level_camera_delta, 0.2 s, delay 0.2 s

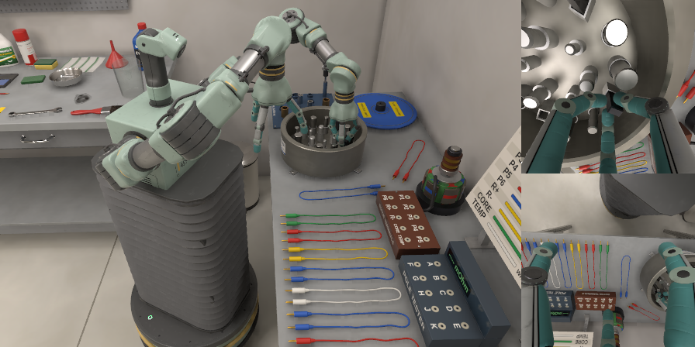R 15 544 853, 0 100 0, 45 0 89, 142, tips 0 -82 147, 71 41 147, -71 41 147. L 260 763 1126, 6 100 -5, 97 -5 25, 14, tips 0 17 146, 10 -5 143, -15 -9 146. Base. Camera 1707, -2 63 78, 100 2 0

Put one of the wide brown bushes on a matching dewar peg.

R500500500500500500500 L496464506t500499500i499500500m500500500 B500500500
